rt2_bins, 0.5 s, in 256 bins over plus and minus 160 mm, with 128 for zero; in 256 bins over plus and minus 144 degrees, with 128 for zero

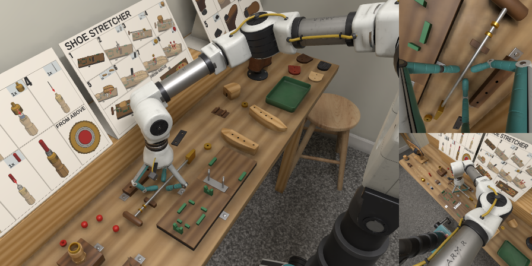R 535 64 -10, -1 0 -100, 100 -7 -1, 28, tips 0 -20 167, 17 10 167, -18 10 167. Base. Camera 125 551 835, 36 -62 -69, -87 -50 0

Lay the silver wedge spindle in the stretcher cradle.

0 128 128 128 128 128 128 229 128 132 128 125 126 128 131 126 128 128 128 128
